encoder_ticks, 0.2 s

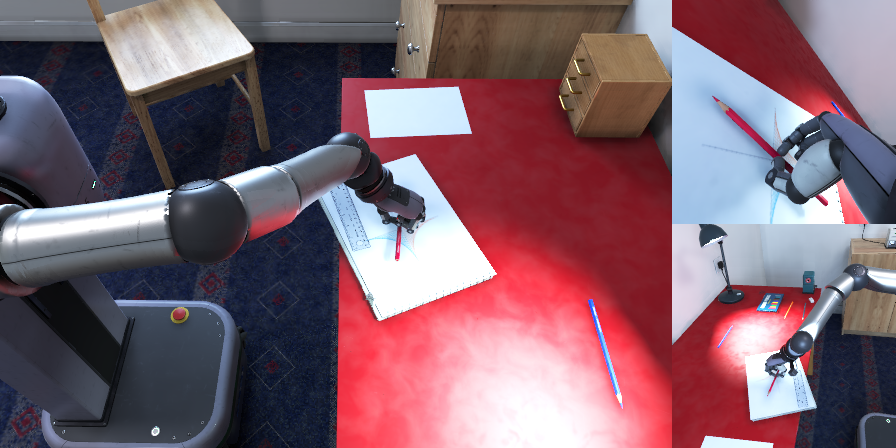R joints 103 2 55 73 72 55 -88, 599 72 758, 0 0 -100, 99 -14 0, 0, tips 14 29 90, 16 44 91, 6 38 54, -8 36 48. Torso joints 640. Camera 497 -484 1523, -1 59 -81, 100 2 -1
3218,2067,2670,2874,2869,2678,1041,0,14,29,90,16,44,91,6,38,54,-8,36,48,640

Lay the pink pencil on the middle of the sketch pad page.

3212,2066,2667,2871,2864,2674,1046,0,14,31,89,17,40,89,6,38,54,-8,36,48,640
